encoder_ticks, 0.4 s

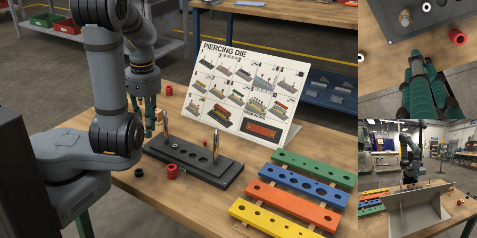R joints 62 -84 -5 134 -15 59 -16, 330 -55 127, 0 1 -100, 37 -93 -1, 26. Torso joints 757. Base. Camera -295 -628 686, 69 50 -53, 57 -82 -3
2752,1094,1992,3577,1881,2717,1862,26,757,0,0,2048

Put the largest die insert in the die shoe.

2836,1240,2111,3541,1903,2612,1733,18,757,0,0,2048
